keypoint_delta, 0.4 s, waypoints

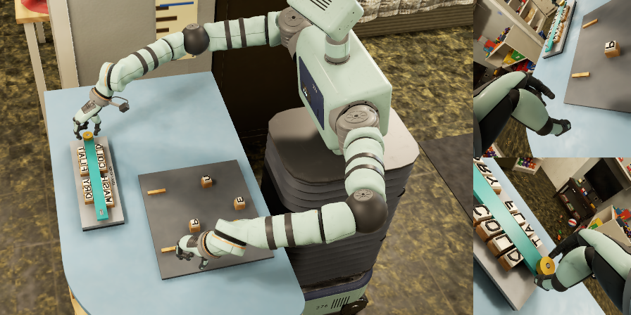R -345 1252 1263, -1 100 -1, -88 -1 -48, 22, tips 13 16 104, 12 62 105, 6 37 60. L -17 1204 805, 0 100 0, 90 0 -43, 27, tips 12 -12 104, 13 -67 105, 5 -36 62. Base. Camera 1308, 5 72 69, 100 -8 0

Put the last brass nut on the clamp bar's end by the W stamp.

R500500500504500502496500498t499500500i501501500m500500502 L509501514499500500500500502t500500500i500500500m500500500 B500500500
